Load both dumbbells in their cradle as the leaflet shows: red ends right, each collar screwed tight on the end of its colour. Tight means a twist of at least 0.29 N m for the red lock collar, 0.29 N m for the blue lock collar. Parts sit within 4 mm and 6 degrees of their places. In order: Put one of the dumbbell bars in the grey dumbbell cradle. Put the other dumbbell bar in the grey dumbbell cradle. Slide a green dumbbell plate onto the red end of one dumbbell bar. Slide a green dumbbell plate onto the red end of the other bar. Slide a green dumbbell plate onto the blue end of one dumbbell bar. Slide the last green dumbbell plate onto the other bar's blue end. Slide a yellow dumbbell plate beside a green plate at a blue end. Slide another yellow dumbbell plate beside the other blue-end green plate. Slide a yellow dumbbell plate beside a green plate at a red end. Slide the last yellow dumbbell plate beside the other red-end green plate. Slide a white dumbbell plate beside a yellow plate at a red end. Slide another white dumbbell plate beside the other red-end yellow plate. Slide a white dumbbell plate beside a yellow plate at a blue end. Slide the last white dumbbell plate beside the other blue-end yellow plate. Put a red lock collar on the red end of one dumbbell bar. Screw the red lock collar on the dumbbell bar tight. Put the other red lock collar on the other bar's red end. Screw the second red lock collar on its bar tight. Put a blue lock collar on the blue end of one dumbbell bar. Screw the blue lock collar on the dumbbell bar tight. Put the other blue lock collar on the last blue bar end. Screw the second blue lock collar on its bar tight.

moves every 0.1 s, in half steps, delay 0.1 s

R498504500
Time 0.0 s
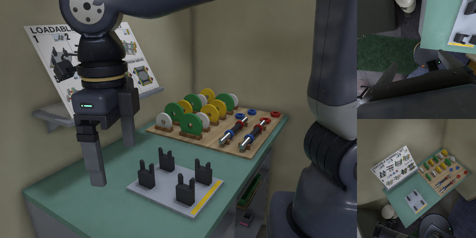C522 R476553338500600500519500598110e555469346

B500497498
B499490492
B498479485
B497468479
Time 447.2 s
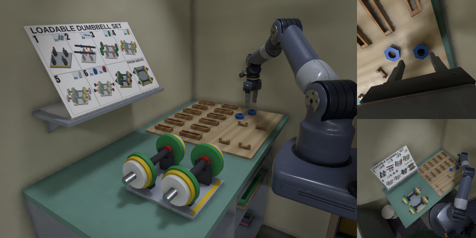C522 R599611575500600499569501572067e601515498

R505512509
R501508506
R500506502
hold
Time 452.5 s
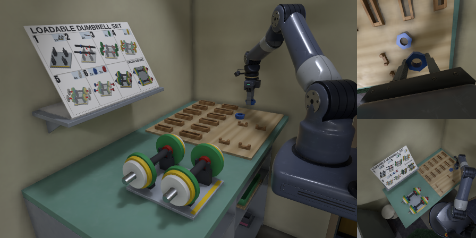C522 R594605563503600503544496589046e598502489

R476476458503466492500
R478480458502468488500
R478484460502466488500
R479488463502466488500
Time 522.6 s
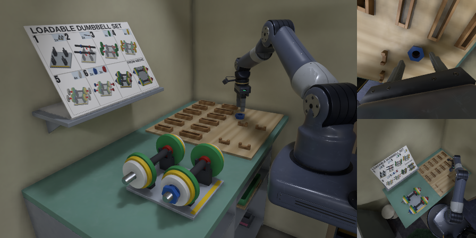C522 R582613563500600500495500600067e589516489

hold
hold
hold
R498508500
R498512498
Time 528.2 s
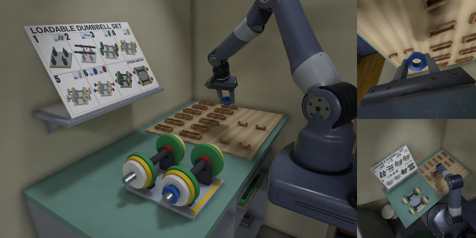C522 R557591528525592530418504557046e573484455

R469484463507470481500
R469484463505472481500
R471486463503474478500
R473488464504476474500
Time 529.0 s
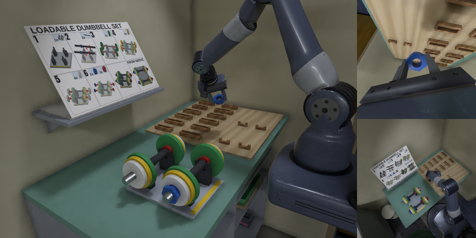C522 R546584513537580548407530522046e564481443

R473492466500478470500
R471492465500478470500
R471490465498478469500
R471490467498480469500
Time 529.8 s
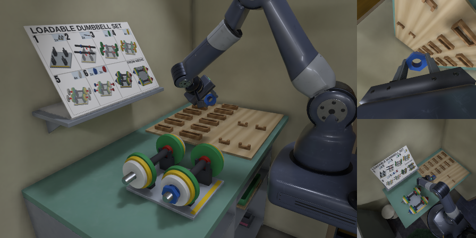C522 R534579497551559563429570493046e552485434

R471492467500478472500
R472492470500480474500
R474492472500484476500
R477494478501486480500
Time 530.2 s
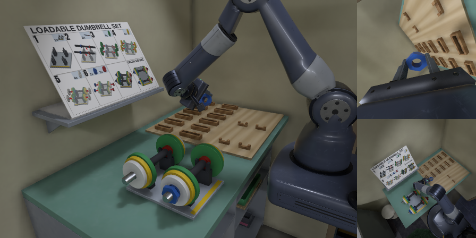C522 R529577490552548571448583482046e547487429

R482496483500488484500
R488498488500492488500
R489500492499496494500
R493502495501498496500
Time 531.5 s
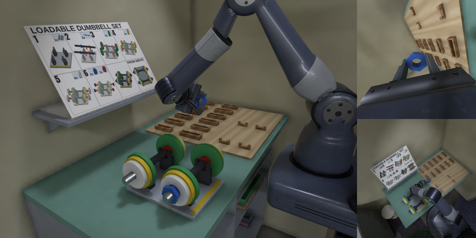C522 R523575481551541576462590478046e541489422

B500546500
B499553499
B498559500
B499562500
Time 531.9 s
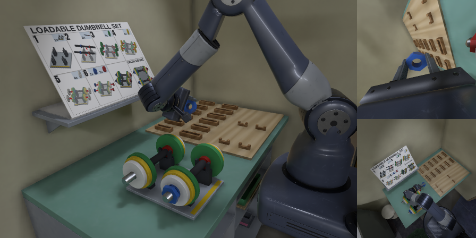C522 R511575464551540576462590478046e530488404

B500565500
R493504503500500500500 B500568501
B501573502
B500571500
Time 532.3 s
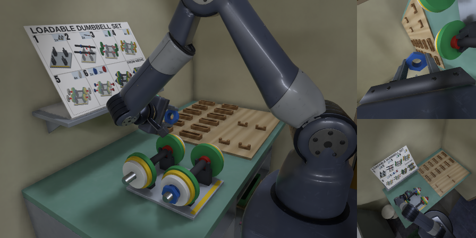C522 R493576441551540576462590477046e516488381

R513496496 B498568500
B498563500
B498559500
B499553500
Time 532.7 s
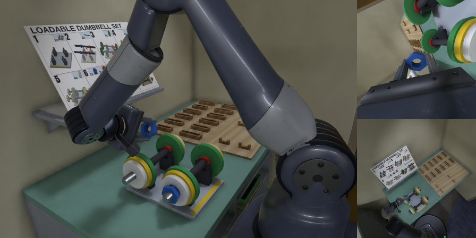C522 R479575416550541576462590478046e500487356

B499548501
R508508499 B499542500
B499533500
B500524500
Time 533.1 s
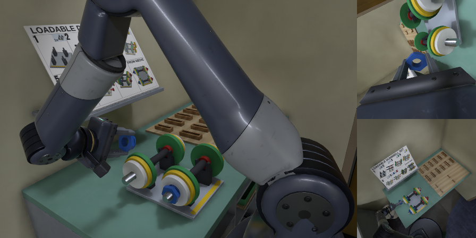C522 R467575398551540576462590478046e488487338

B500514500
B500506500
hold
hold
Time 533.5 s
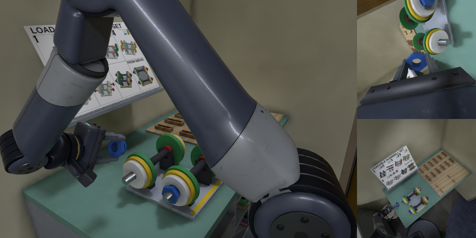C522 R463575392551541576462590478046e485487332

hold
hold
hold
hold
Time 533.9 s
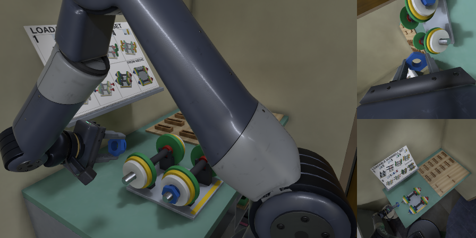C522 R463574392551541576462590477046e485487332

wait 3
R502512500500500498500
R502518502501500494500
R499526504502498486500
R497534504501496482500
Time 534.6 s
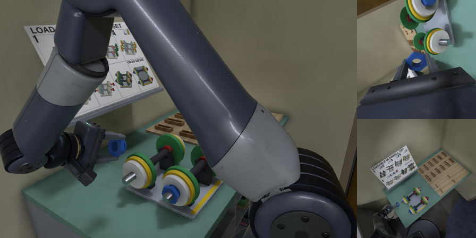C522 R463575392551539576464590478046e484488332

R495542503502496476500
R495548503502496472500
R491552505501494468500
R491552505501494466500
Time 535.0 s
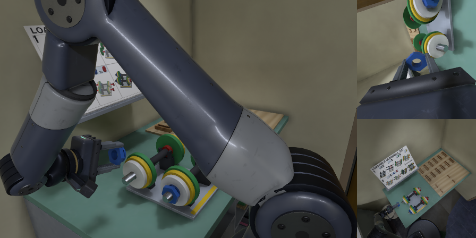C522 R462582393555529578481596478046e475496334

R491552505503494466500
R493550505503494468500
R493550505502496470500
R495550505502496472500
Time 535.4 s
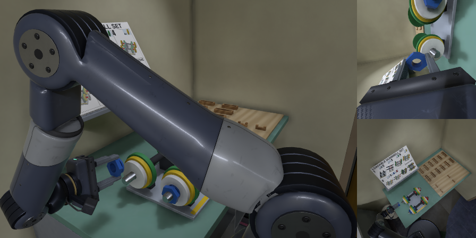C522 R459592394557513581506598479046e465511336

R495542505502496476500
R497538506501496482500
R501536506499498490500
R505532507499498494500
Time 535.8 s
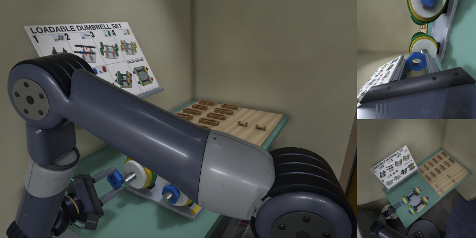C522 R458600395557503582524595480046e458524338

R507526507
R507522507
R507514507
R507508507
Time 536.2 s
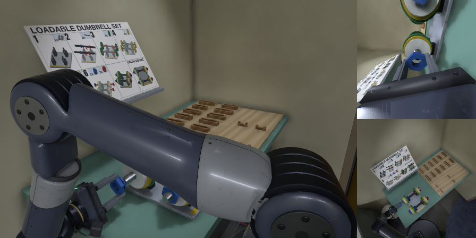C522 R458607397556501583528594480046e456530339

R505504505
hold
R502502500
hold
hold
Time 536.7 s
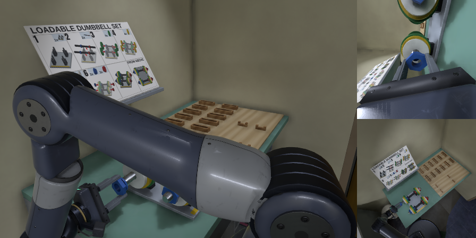C522 R459608398556501583528594480046e456531340

hold
hold
R504500501
R506500501
R506500501
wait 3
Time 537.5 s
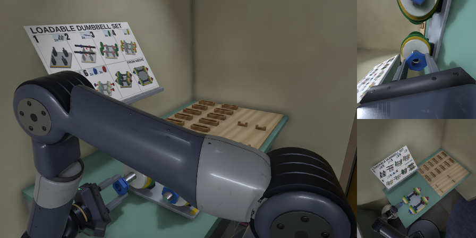C522 R460608398556501583528594480046e457530340

hold
R504498501
R504498503
R505498505
R505498505
R505498507
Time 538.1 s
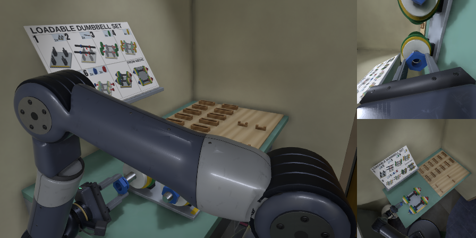C522 R460608398556501583528594480046e457530341

R507500507
R507500507
R509500507
R511500510
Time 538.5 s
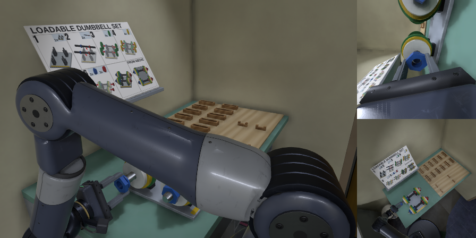C522 R460607400555501583528594481046e457529342

R513502510
R511502508
R509502505
R509500505
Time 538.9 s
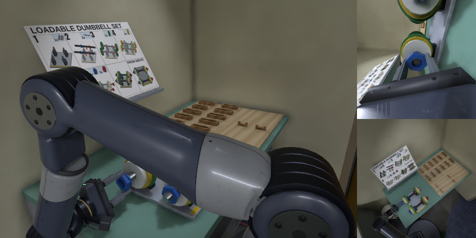C522 R462607402556501583528594481046e458529343

R511500508
R511500508
R511500506
R511500508
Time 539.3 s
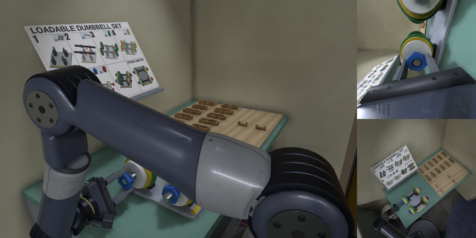C522 R463607403555501583528594480047e458529344

R513500510
R504500499
hold
hold
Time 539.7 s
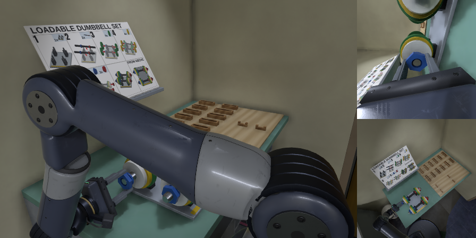C522 R463607403555501583528594480046e458529344

hold
hold
hold
R506500501512500514500
R506502501530502543500
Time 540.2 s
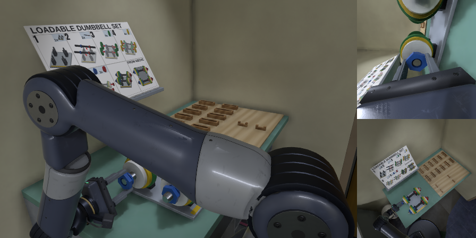C522 R463607403555501583526595481046e458529344

R506502501543502563500
R506502501548502570500
R506502501548502570500
R506502501548502570500
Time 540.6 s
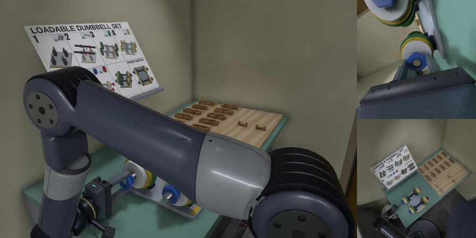C522 R463608403555501583481598511046e458529344

R506502501546502570500
R506502501546502570500
R506500501548502570500
R506500501546502572500
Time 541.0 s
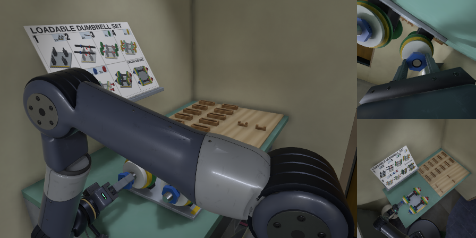C522 R463608403555500584442572538046e458530344

R504500501546502572500
R506500501546502572500
R506500503548502572500
R506498501548502572500
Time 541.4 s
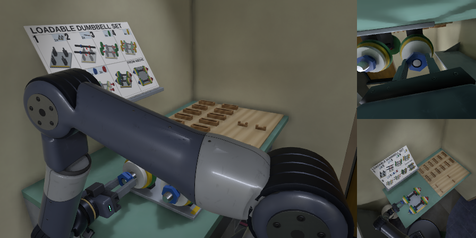C522 R462608404555500584417510554046e458530345

R506498501546502572500
R506498501546502572500
R506498501548502572500
R506498501548504572500
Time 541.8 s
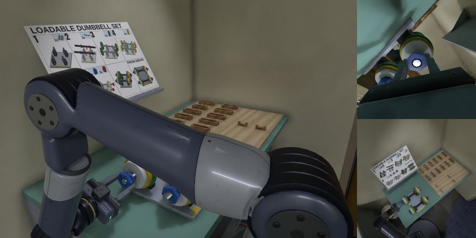C522 R462608404555500584428449547046e458530345

R506498501546504572500
R506498501546502572500
R506498499536502556500
R506498499516502527500
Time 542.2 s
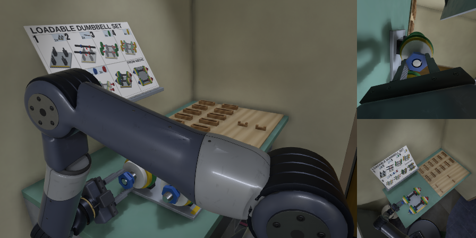C522 R462608404555500584465409523046e458530345

hold
R506500499500502502500
hold
R502502500500500500515
hold
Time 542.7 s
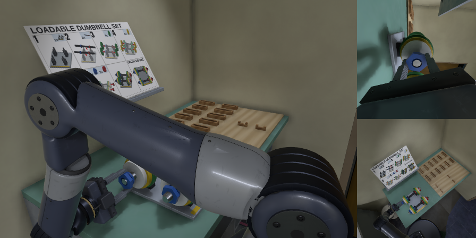C522 R462608404555500584471406519046e458530345

hold
hold
hold
hold
R504500499487502482500
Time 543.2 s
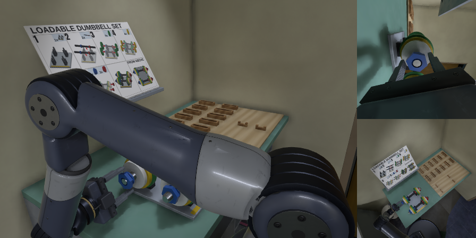C522 R462608404555500584471406519061e458530345

R506500499463502448500
R504500499449500424500
R504500499442500415500
R502500498442500413500
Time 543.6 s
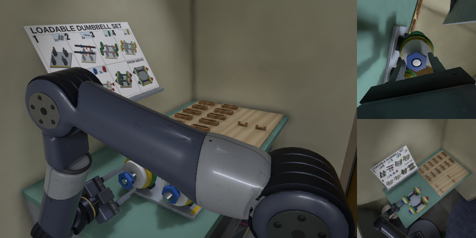C522 R462608404555501583443427539061e458530345

R502500500442500413500
R502502500442500413500
R502502500442500415500
R502502498442498415500
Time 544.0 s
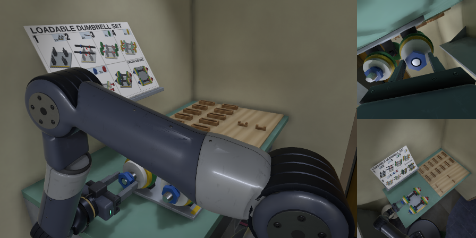C522 R462608404556500583417498556061e458530345

R502500498440498412500
R502500500442500413500
R502500500442500415500
R502502498442500415500
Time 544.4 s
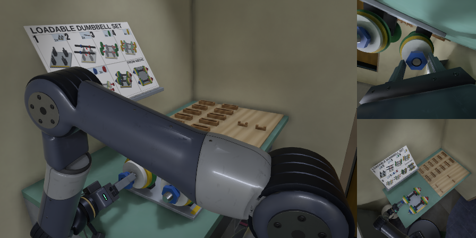C522 R462608404556500583440569540061e458530345

R502502498442498413500
R502502500442498413500
R502502500442500413500
R502502500455500433500
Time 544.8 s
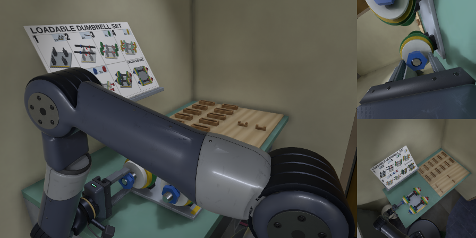C522 R462608404555500583498600501061e458530345

R502502500476500468500
hold
R502500500500500500500
R502500500502500500460
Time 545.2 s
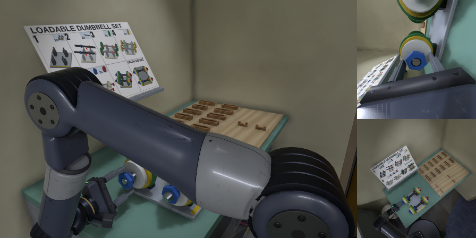C522 R462608404556501583528594480061e458530345

R502502498500500500460
R502502498500500502460
R502500500500500502460
R504502501500500500490
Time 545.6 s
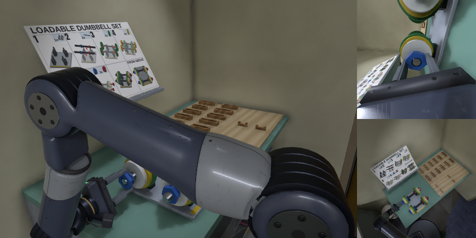C522 R462608404556500583528594481047e458530345

R504502501500500500490
R504502501500500500490
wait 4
R504502501523500536500
R504502501548500574500
R504502501558500587500
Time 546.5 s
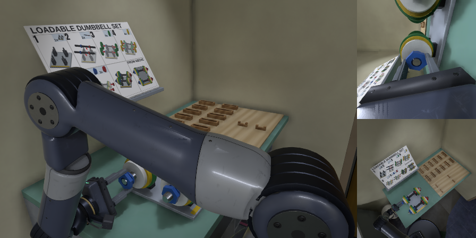C522 R462608404555500583518597487046e458530345

R504500501558500587500
R502500500558502587500
R502500500559502590500
R502500500557500589500
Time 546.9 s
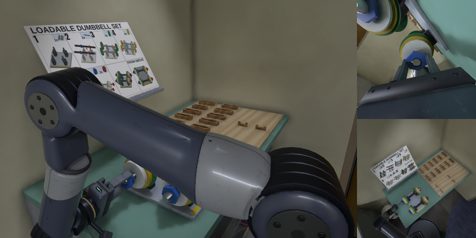C522 R462608404556500583456585529046e458530345

R504500501558500587500
R504500501558502587500
R504500501558502587500
R504500501558502587500
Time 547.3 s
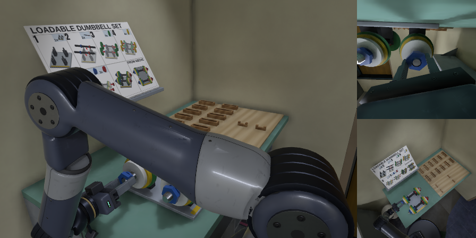C522 R462608404555500583419522554046e458530345

R504500499558502587500
R504500499558502587500
R504500499558502587500
R504500499558502587500
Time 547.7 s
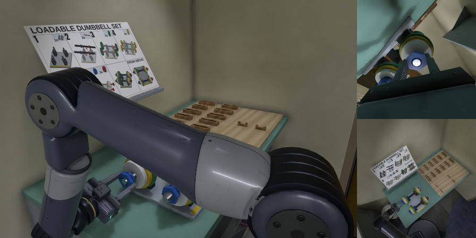C522 R462608404555500583429447547046e458530345

R504500499554502583500
R504500499533502551500
R504500499511502518500
hold
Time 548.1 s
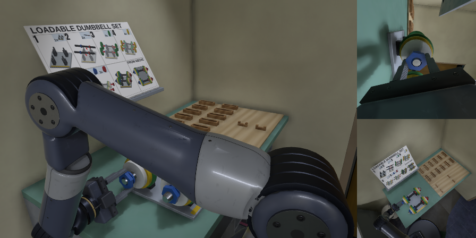C522 R462608404555500583470406520046e458530345

hold
R502502500500500500500
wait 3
R502502500500500500515
hold
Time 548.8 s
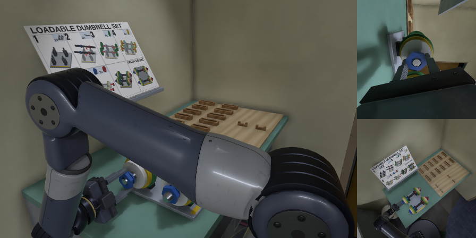C522 R462608404555500583472406518046e458530345

hold
R502500500
R502500500498500498500
R502500498478500470500
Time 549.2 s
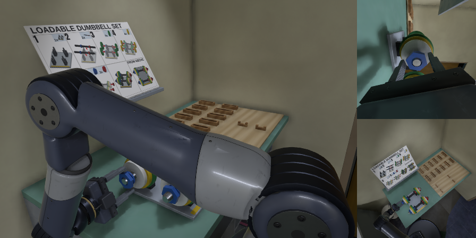C522 R462608404555500583472406518061e458530345

R504500499455500437500
R504500499445500419500
R504502501442500413500
R502502500442500413500
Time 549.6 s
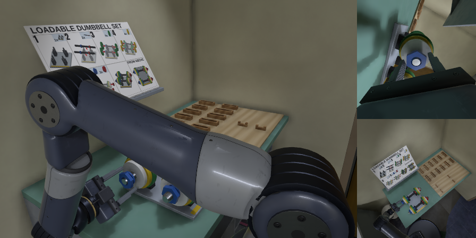C522 R463608404555501583439432541061e458529345

R502502500442500415500
R502502498442500415500
R502502500442498415500
R502500500442498413500
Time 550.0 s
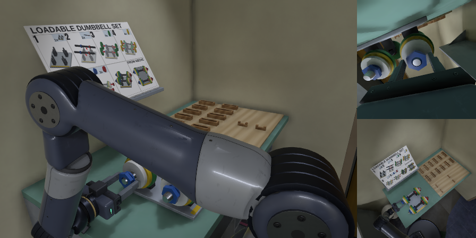C522 R463608404556501583417503556061e458529345

R502500500444500413500
R502502500442500413500
R502502500442500415500
R502500500442500415500
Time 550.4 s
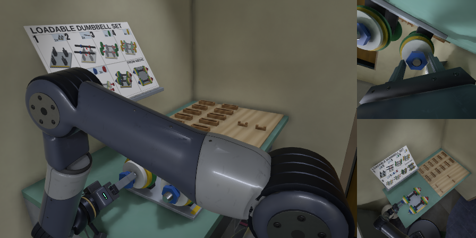C522 R463608404556500583443573538061e458530345

R502502500440498412500
R502502500440498412500
R502500498444500417500
R502500498462500444500
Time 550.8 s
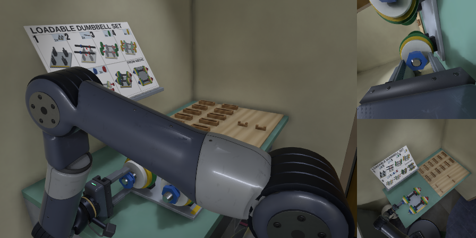C522 R463608404555501583503600497061e458530345

R502502500485500478500
hold
R502502500500500500460
R502500500500500500460
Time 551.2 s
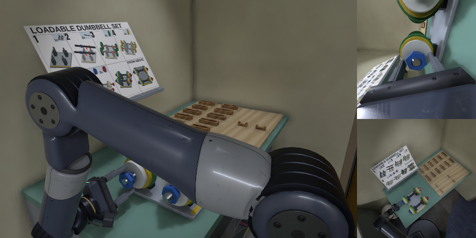C522 R463608404556500583528594481061e458530345

R502500500500500500460
R502502500500500502460
R502502500500500502490
R502502500500500500490
